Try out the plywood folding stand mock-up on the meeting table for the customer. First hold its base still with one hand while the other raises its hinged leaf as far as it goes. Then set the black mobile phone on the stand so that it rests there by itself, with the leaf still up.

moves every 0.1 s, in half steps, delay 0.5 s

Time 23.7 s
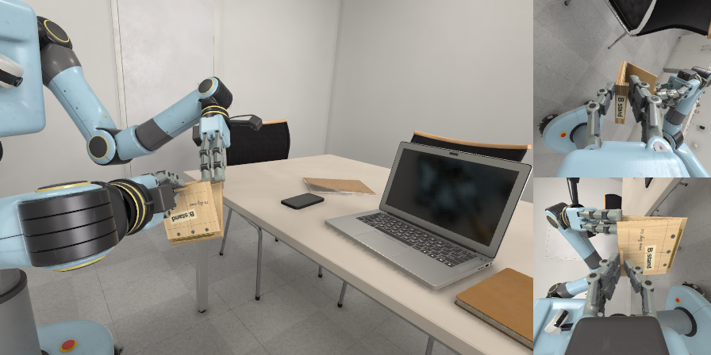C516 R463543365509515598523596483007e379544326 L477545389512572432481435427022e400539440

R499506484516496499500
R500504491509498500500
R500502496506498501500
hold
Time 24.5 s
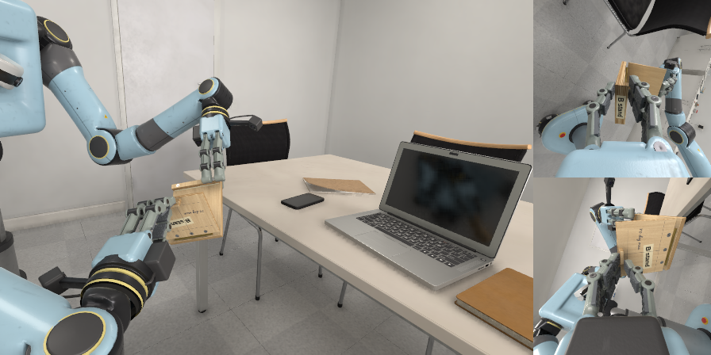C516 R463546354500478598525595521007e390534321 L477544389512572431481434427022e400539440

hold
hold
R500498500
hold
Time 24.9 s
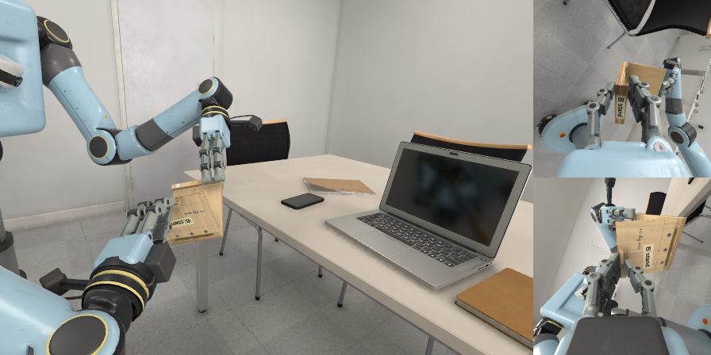C516 R463546354500478597525594522007e391533321 L477544389512572432481434427022e400539440

hold
R498500499
R497502492
R494502481
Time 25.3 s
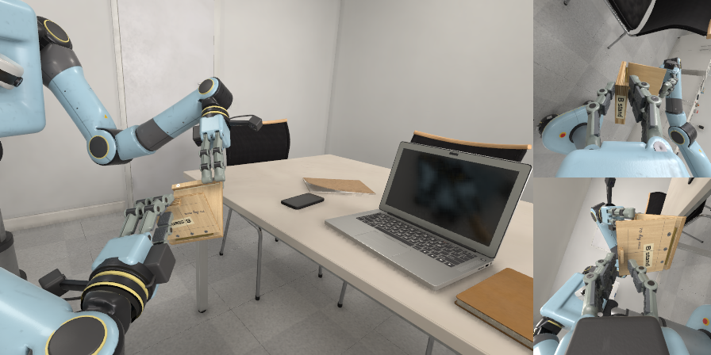C516 R463546354500478597525594522020e391533321 L477545389512572432481434427022e400539440

R486502469496506500500
R480500459492512503500 L497500501
R469492458487522505500 L497500510498494499500
R465482463483530507500 L497502521496490498500
R457476466480536508500 L495506538491480496500
R453470464480542508500 L492512561487466494500
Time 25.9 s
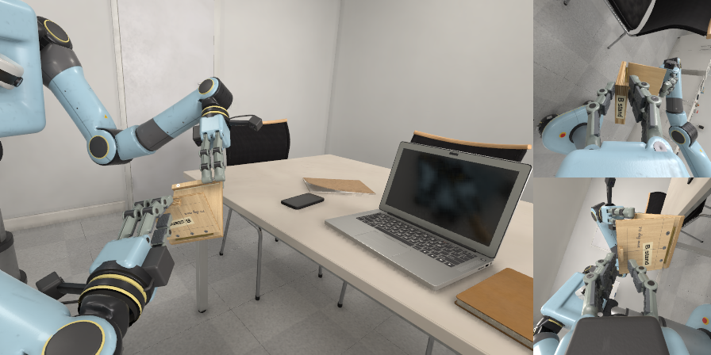C516 R462547352500478597525594522020e391532320 L477544389512572432481434427022e400539440

R455470469480540508500 L490516584482454491500
R464474478486530506500 L488516597481448489500
R479482488492518503500 L488520603479444488500
R492492494497510501500 L489520604478444489500
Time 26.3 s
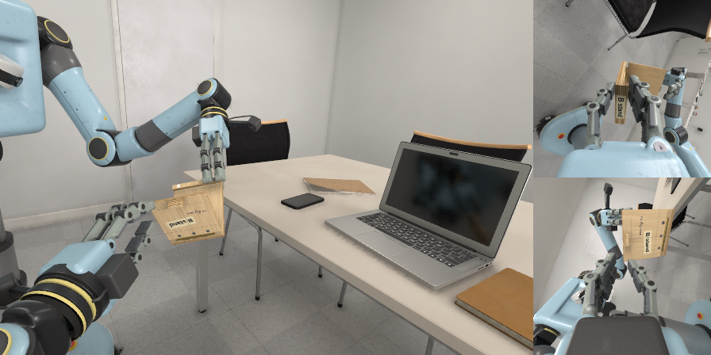C516 R457546344514487598524597509020e374543313 L477545391515571431483434427022e399540441

L487520605478444489500
L487518605479444488500
L486520607479442488500
L488520607479442488500
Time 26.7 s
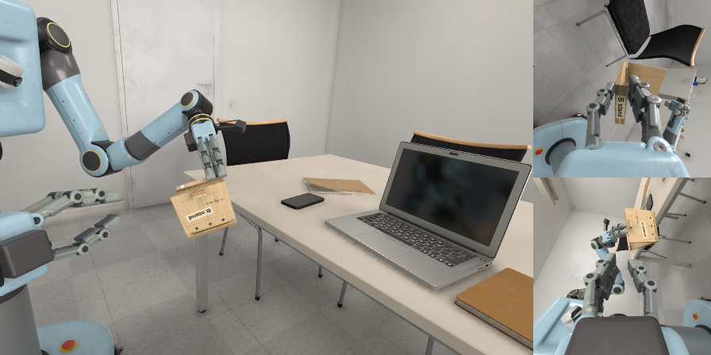C516 R449540338539502592518598490020e349547301 L475548406539562432499426432022e385552454

L487520609481442489500
L485522608481442489500
L480522608482442487500
L471524608485440486500
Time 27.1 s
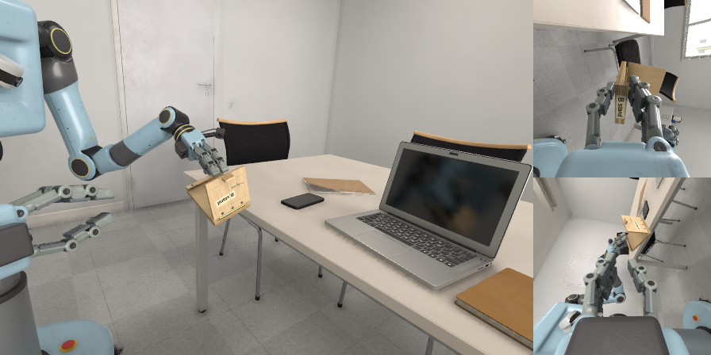C516 R448539337543504590517598488020e346547299 L473552427568549445517417447022e364558471

L460524609487440485500
L448526610492440485500
L444528611494440484500
L439530611496438485500
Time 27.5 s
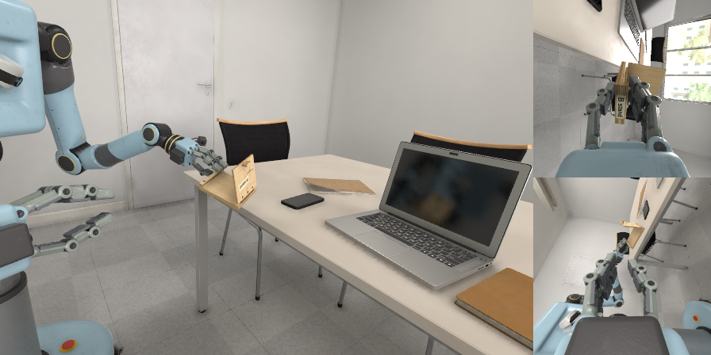C516 R448539337543504590517598488020e346547299 L470556448588537470528409468022e346558484

L437528611496436485500
L436528613497436483500
L437530610497438483500
L439538602498442486500
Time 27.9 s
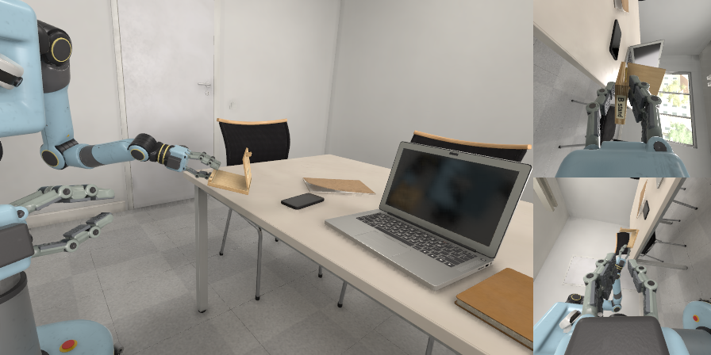C516 R448539337543504590517598488020e346547299 L463561470596527505527404489022e331555488

L448548584497452488500
L464560560498466490500
L478562536500478496500
L490554515
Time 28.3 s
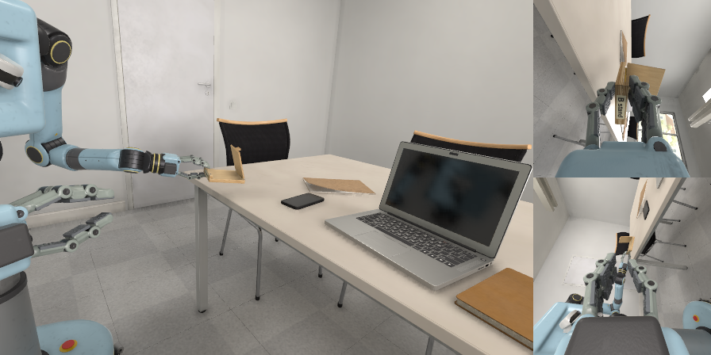C516 R448539337543504590517598488020e346547299 L450566493589517543519402501022e322553486

L496538503
L498522499
L500510500
hold
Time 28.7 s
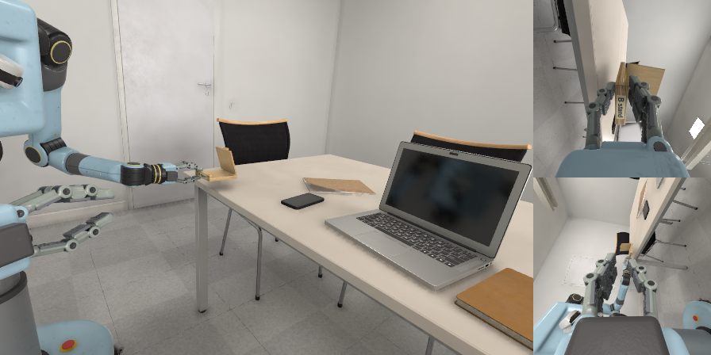C516 R448539337543504590517598488020e346547299 L440575509572511568508401508022e323553485

hold
hold
L499502502500500500515
L499502502500500500514
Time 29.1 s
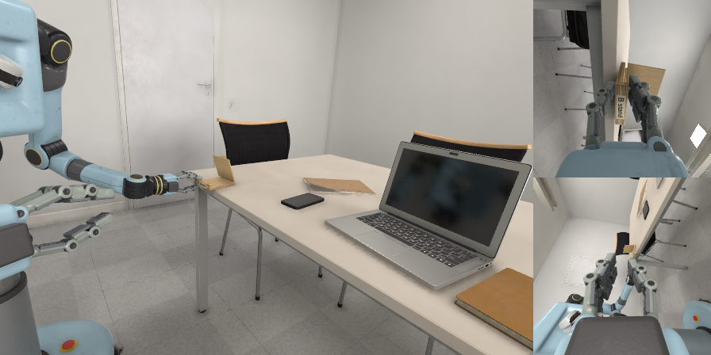C516 R448539337543504590517598488020e346547299 L439583511569510572507400507022e325555482

hold
hold
hold
hold
L497498496
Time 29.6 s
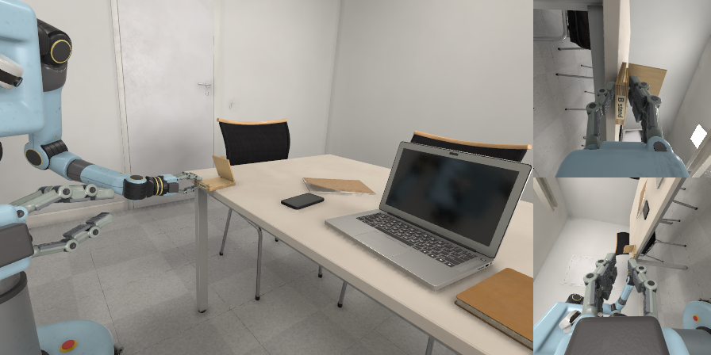C516 R448539337543504590517598488020e346547299 L439584511569510572507401507023e325555482

L493498492
L486498487497502501500
L478496481496502503500
L476490477492502507500
L483484476483500516500
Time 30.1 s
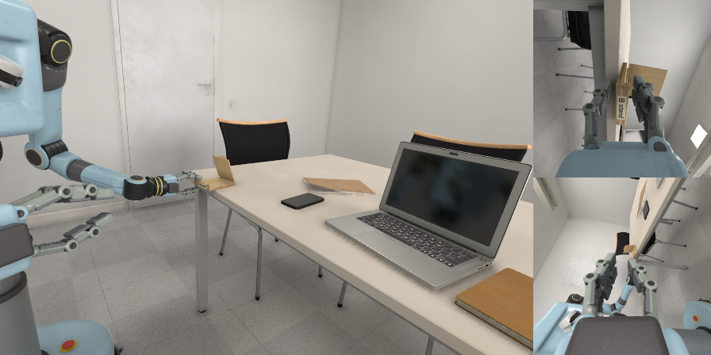C516 R448539337543504590517598488020e346547299 L439584512569510572507401507036e325555482

L491476482474500525500
L500472487464500533500
L506470487458500540500
L511472486455502542500
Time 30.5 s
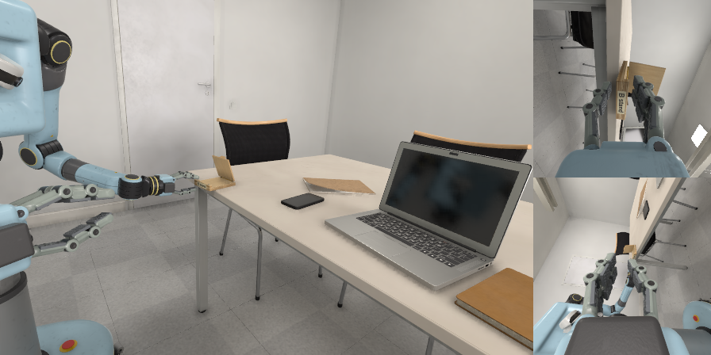C516 R448539338543504590517598488020e346547299 L436583508569513571509401509036e322554481

L514476489454502544500
L516484494456502545500
L522492500455502547500
L526500506455500547500
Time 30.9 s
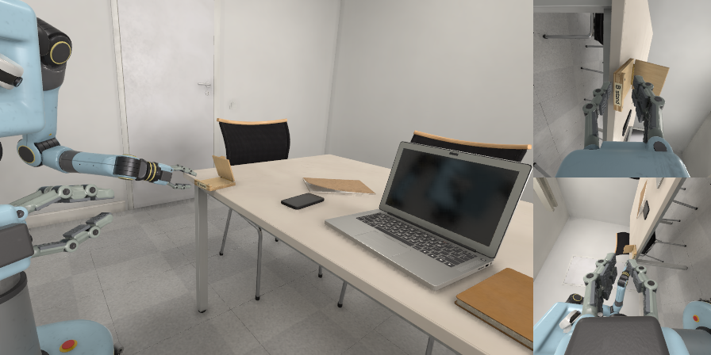C516 R448539337543504590517598488020e346547299 L434579505564539566527408529036e319553483

L529502510455498547500
L528502511456498545500
L528500511457498543500
L526502511458498540500
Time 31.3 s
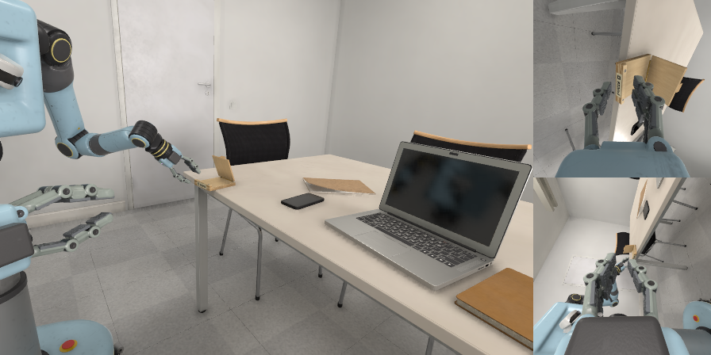C516 R448539338543504590517598488020e346547299 L437575502548574547552432553036e335549503

L523508507466498533500
L515516505477500520500
L506520501488500512500
L502518501
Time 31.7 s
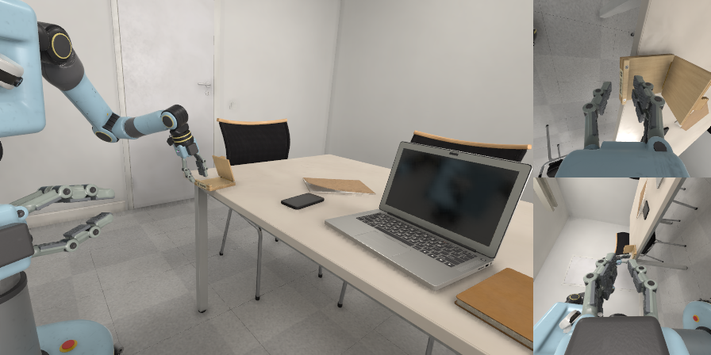C516 R448539337543504590517598488020e346547299 L442576504521595522567470567036e357537522

L500512500
hold
hold
hold
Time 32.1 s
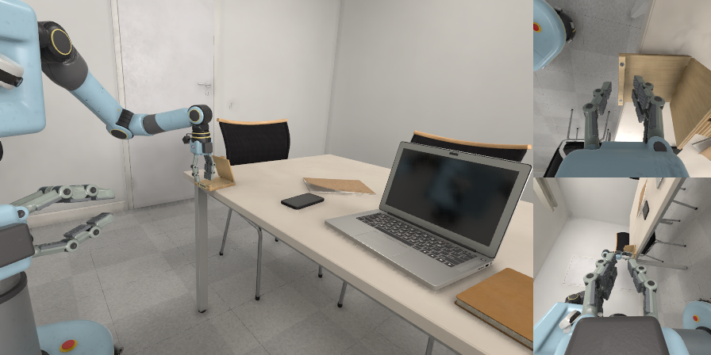C516 R448539338543504590517598488020e346547299 L446578505501600501570498571036e369533523

L500500500500500500470
hold
hold
hold
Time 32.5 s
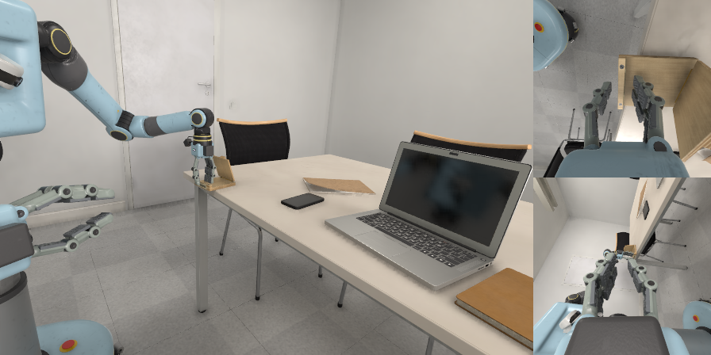C516 R448539337543504590517598488020e346547299 L446580505500600500570500571036e369535521

hold
hold
hold
L501500503500502500500
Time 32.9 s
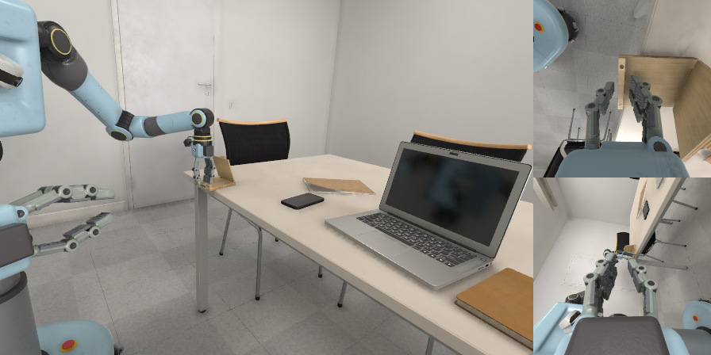C516 R448539337543504590517598488020e346547299 L446580505500600500570500571021e369535521

L508500511500508500500
L516500526500514500500
L527500540500522500500
L536500553501530498500
L542502560501536498500
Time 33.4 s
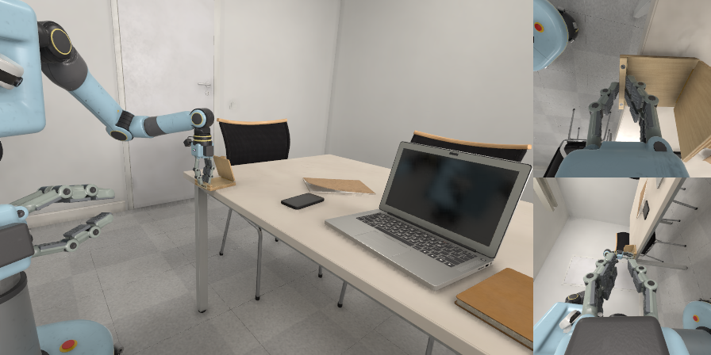C516 R448539337543504590517598488020e346547299 L446580505500600500570500571011e369535521

L544502564501538498500
L545502567503538499500
L545502567503538499500
L546502565503536499500
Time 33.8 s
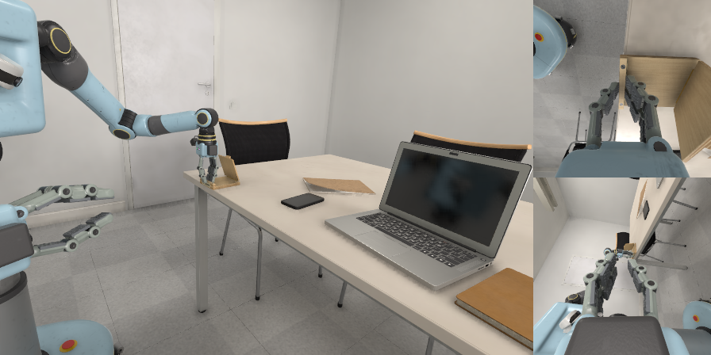C516 R448539337543504590517598488020e346547299 L450580511500600499578501562011e372533522

L547502563503536499500
L548502561503534499500
L544502560504532497500
L537502552504528497500
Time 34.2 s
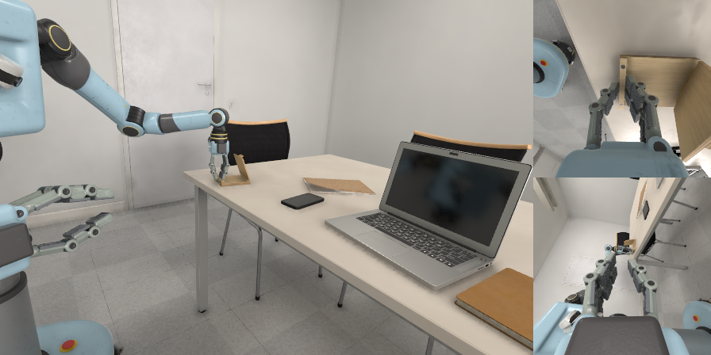C516 R448539337543504590517598488020e346547299 L459580523500600499592501540011e379530521

L528502538503520499500
L518502522503512499500
L509502509503506499500
hold
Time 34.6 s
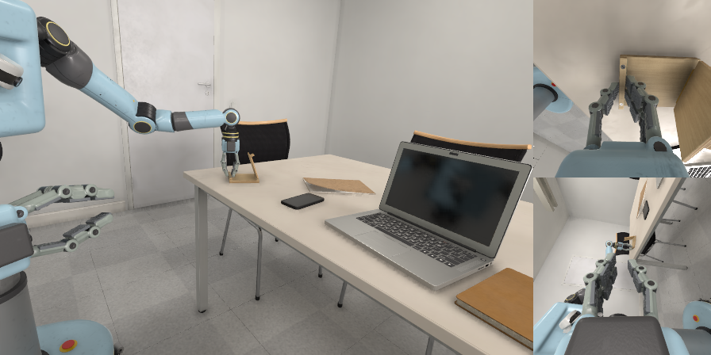C516 R448539337543504590517598488020e346547299 L468580536499600499599501516011e390526518

hold
hold
L499502502502500501540
L499502502502498501540
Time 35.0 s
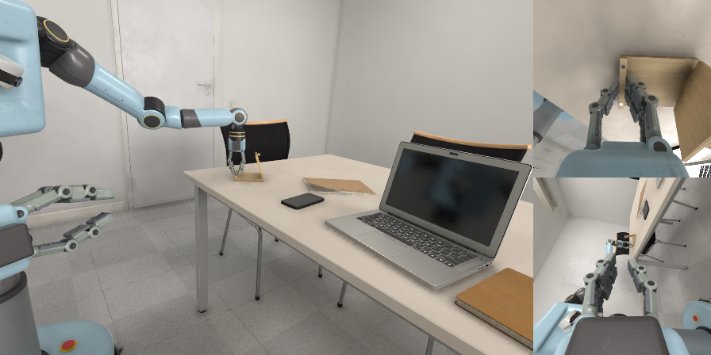C516 R448539337543504590517598488020e346547299 L474580542500600499600500503011e399521515

L500500500500498500540
L498498499501500498540
L498498499501500498540
L498500499500500500540
L500498500500500500532
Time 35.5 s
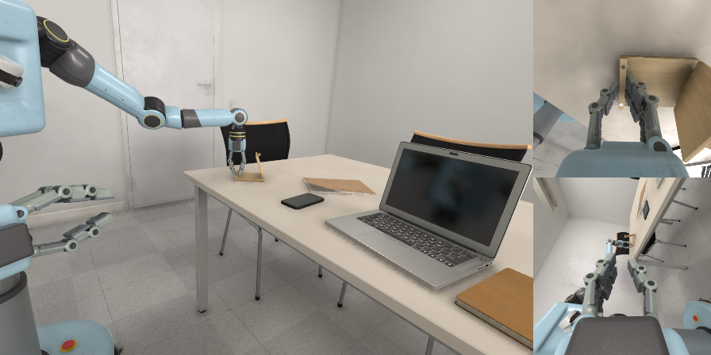C516 R448539337543504590517598488020e346547299 L474581543500600500600500503016e400521515

hold
hold
hold
hold
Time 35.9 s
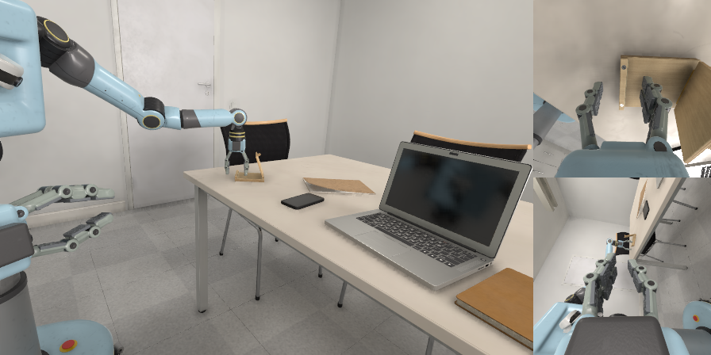C516 R448539337543504590517598488020e346547299 L474581543500600500600500503069e399522515

hold
L496492498
L489480495
L484462483503504499500
L481444462504512497500
L489434432506520496500
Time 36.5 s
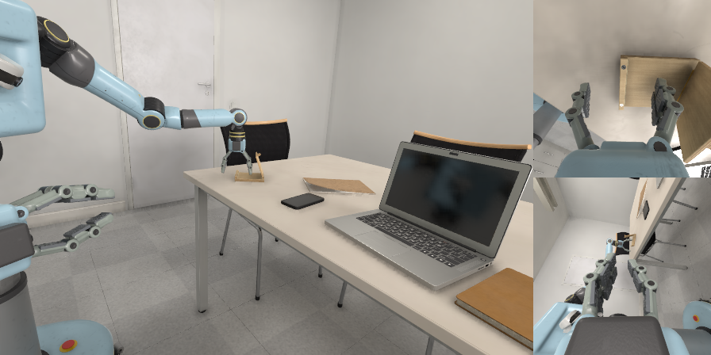C516 R448539337543504590517598488020e346547299 L474581543500600500600500503094e399522515

L501432407510528498500
L515438387511532496500
L524440383513534495500
L536444386513536495500
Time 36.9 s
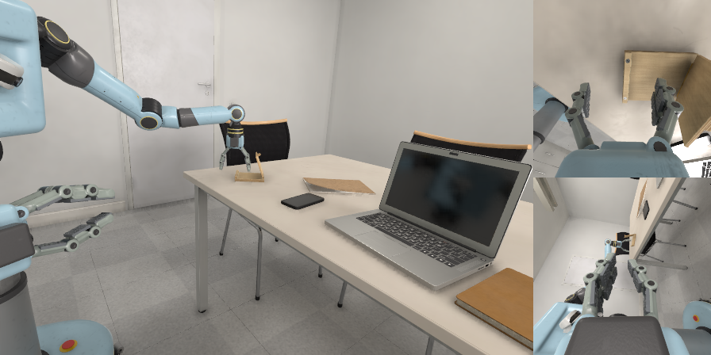C516 R448539338543504590517598488020e346547299 L472575540501600502600499501094e396523517

L556448394513538495500
L577454402513538495500
L591458409513536495500
L599460415514536494500
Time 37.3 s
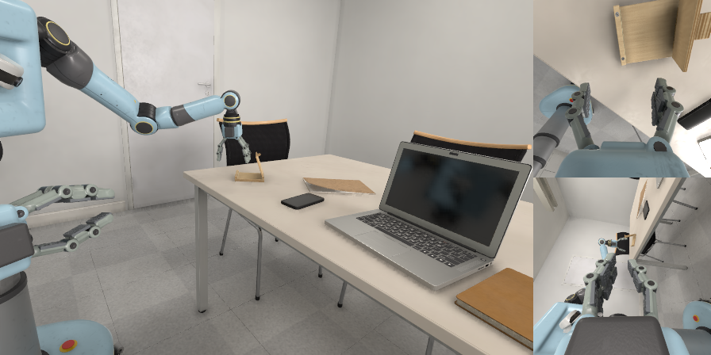C516 R448539337543504590517598488020e346547299 L472563522505600508598496482094e393527515

L603462417514536494500
L600462418514536494500
L598462419515536492500
L585466430512532493500
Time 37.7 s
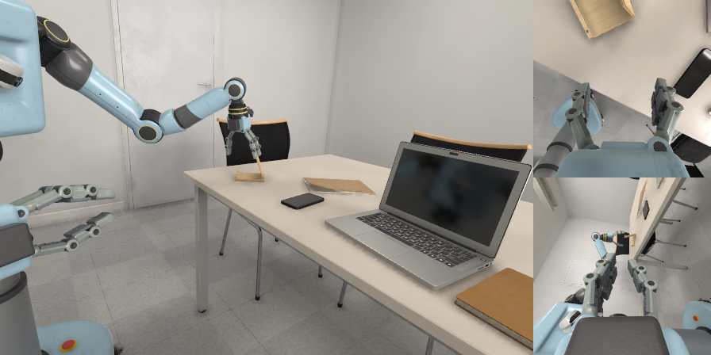C516 R448539338543504590517598488020e346547299 L484553501512598516590496457094e404531497

L562476450510524494500
L536486471505514494500
L515494487
hold
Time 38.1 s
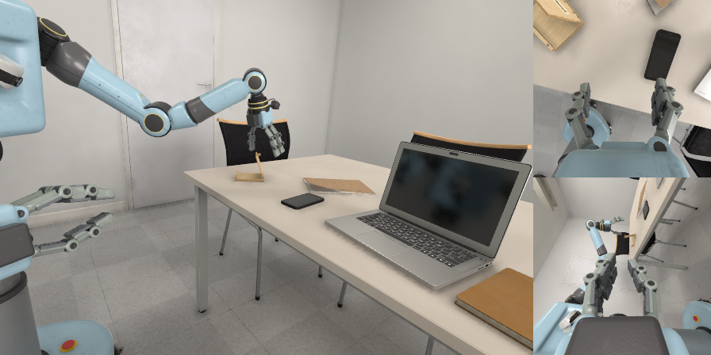C516 R448539338543504590517598488020e346547299 L505546485519596521577498436094e419522476

L502498501
L500500500500500500500
hold
R498500499
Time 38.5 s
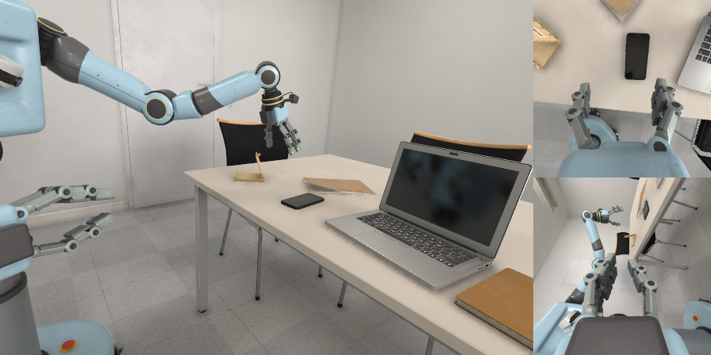C516 R448539337543504590517598488020e346547299 L516542476525594523567500425094e426513466

R498508499e500508500 L499508502e502508501
R498520499e501520498 L499522502e502524501
R500536500e501536498 L499540502e502542501
R500550500e500544500 L500550500e502552501
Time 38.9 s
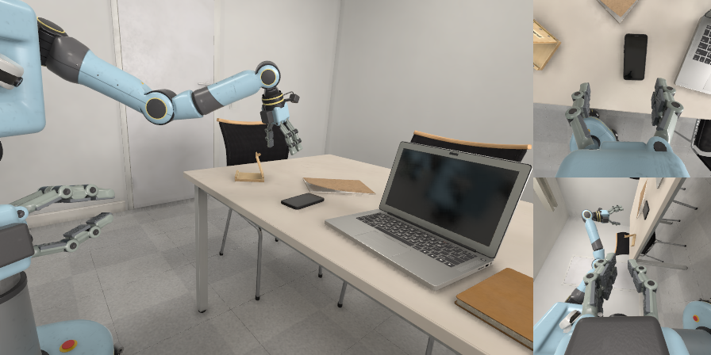C516 R448539337543504590517598488020e346547299 L516541475526594523567500425094e426512465

R499554502e500546500 L500554500e502554501
R499548502e501544498 L500548500e502552501
R500542500e500542496 L500544500e504550502
R500542500e501542494 L500542500e504550500
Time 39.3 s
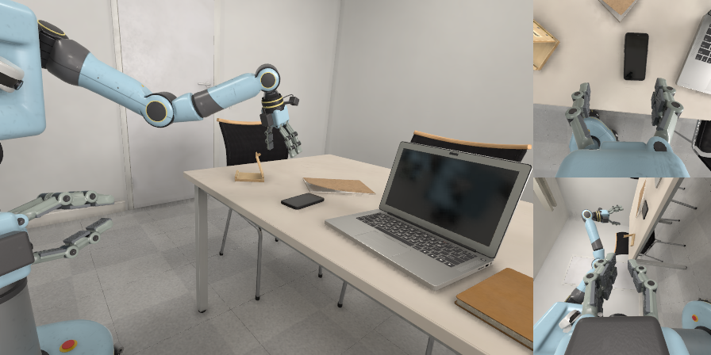C516 R448542337543504590517598488020e346548299 L516544476526594523567500425094e426514465

R498542499e501542494 L498542499e504550500
R498540499e501542494 L497540501499500502500e504550502
R500540500e501542494 L497540501e505550503
R499540502e501544494 L500542500500500500500e506552501
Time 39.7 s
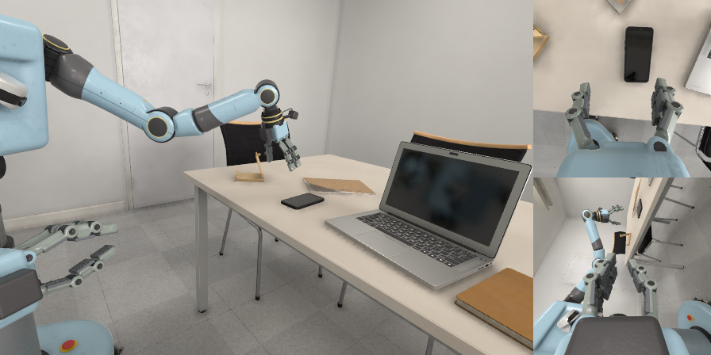C516 R448553338543504590517598488020e346557299 L516555476526594523567500425094e426525466

R499540502e501544494 L500542500e504554500
R498534499e500540491 L500532500e506552501
R498522499e500534487 L500518500e508542502
L500504500
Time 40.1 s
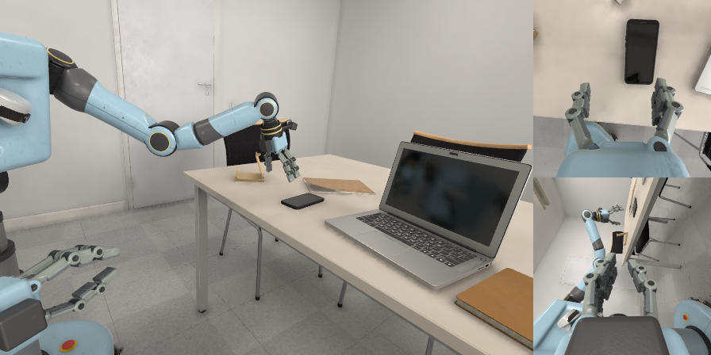C516 R448561337543504590517598488020e345565298 L516564476525594523567500425094e427535466

hold
hold
L498502499500500500500
hold
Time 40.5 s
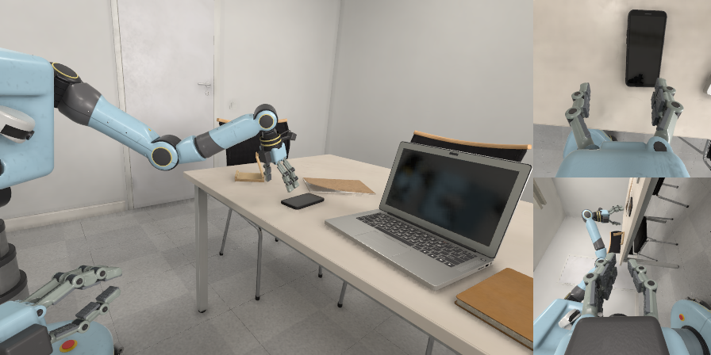C516 R448569337543504590517598488020e345574297 L516571476525594523567500425094e428546466

L500500500
L511506501
L528514498
L552524494
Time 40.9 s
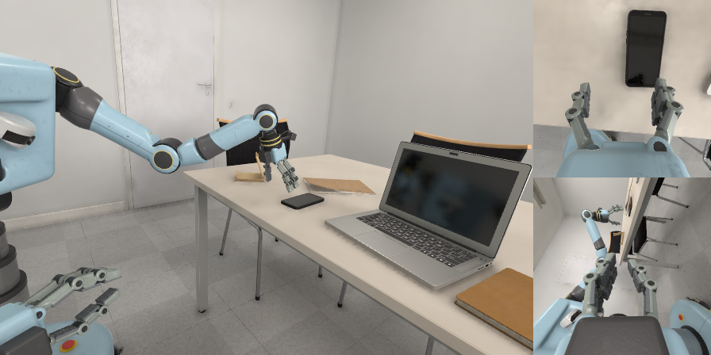C516 R448569337543504590517598488020e345576296 L516571476525594523567500425094e429549466

R500498500 L571532492501498498500
L567536495
L549536500
L530530503
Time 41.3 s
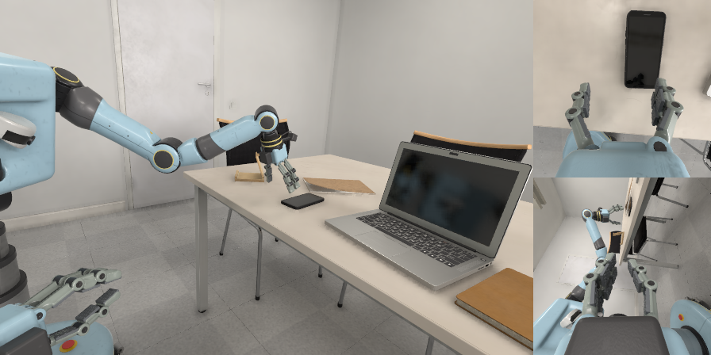C516 R448569337543504590517598488020e345576296 L517572476525594523567500425094e429548466

L516522503
L508512502
L504504502
hold
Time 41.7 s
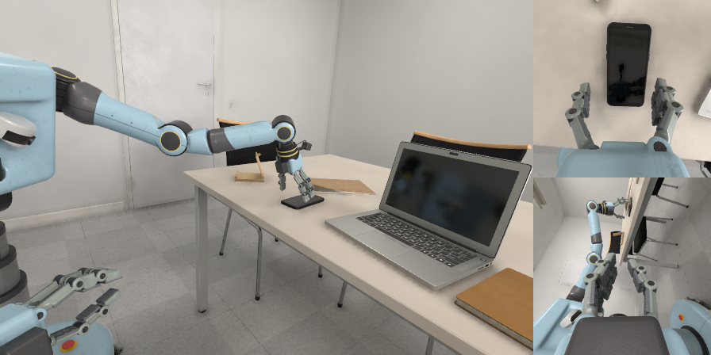C516 R448569337543504590517598488020e345576296 L530579475525594524567501426094e436534463

hold
L500500500500500500460
L500500500500500500460
L500500500500500500460
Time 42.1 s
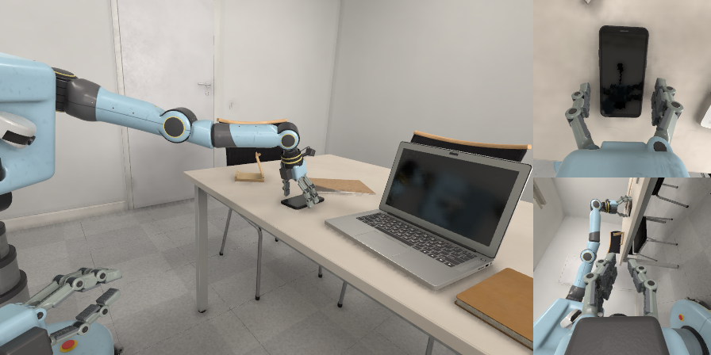C516 R448569337543504590517598488020e345576296 L533583475525594523567500426094e438524462

L498500499500500500460
L498500499500500500460
L498500499500500500490
L500500500500500500490
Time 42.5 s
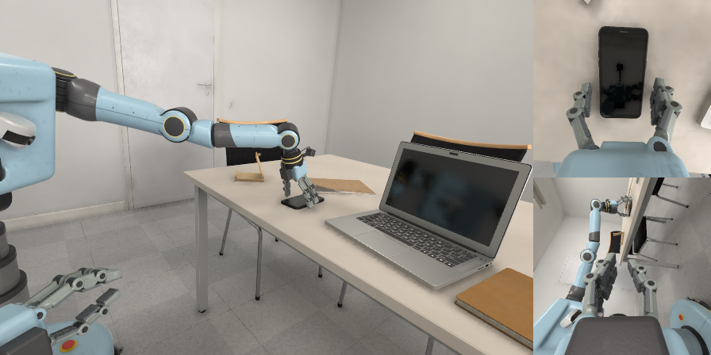C516 R448569337543504590517598488020e345576296 L533583475526594523567500426086e439524462

L500500500500500500490
hold
hold
hold
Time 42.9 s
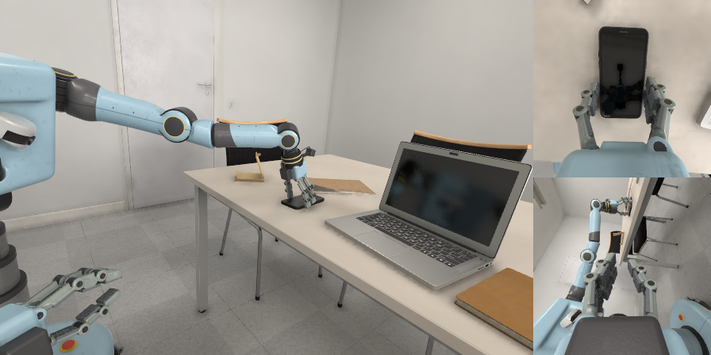C516 R448569337543504590517598488020e345576296 L533583475526594523567500426072e439524462

hold
L497488501
L496474503
L491460509500504496500
L482450514502508492500
L467456522505512489500
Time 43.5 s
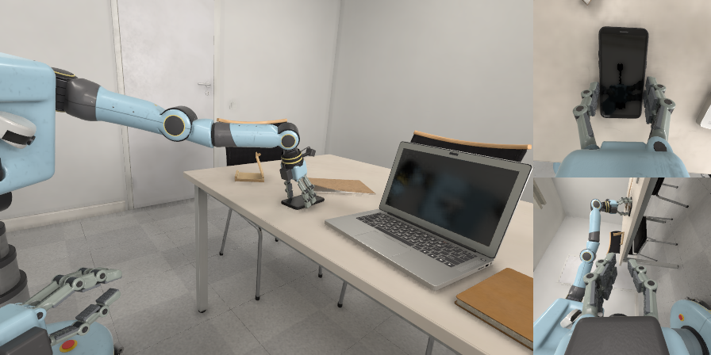C516 R448569337543504590517598488020e345576296 L533583475526594523567500426072e439523462

L454460531508514484500
L441468538510520480500
L433470545511524477500
L430470548512526475500
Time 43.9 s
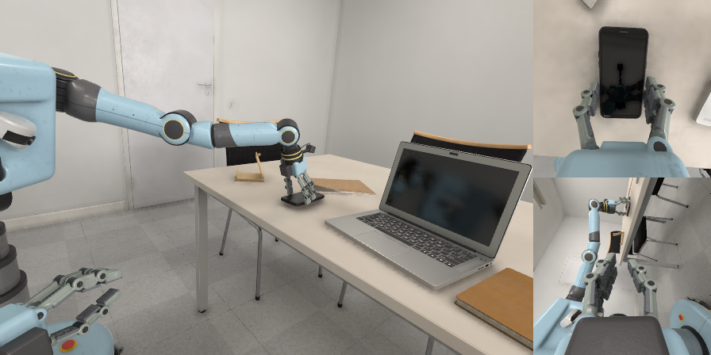C516 R448569337543504590517598488020e345576296 L532579475527594523567499425072e437528463

L431472546510524476500
L440476540508522479500
L457482528507516486500
L474488516504510491500
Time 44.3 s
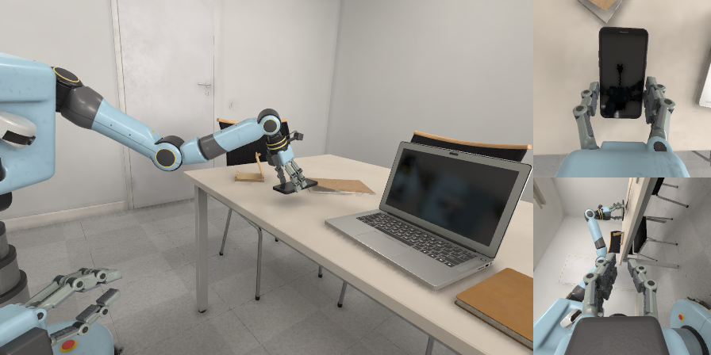C516 R448569337543504590517598488020e345576296 L524571481539589523558496419072e428550470

L488492507503504495500
L496496503501502498500
hold
hold
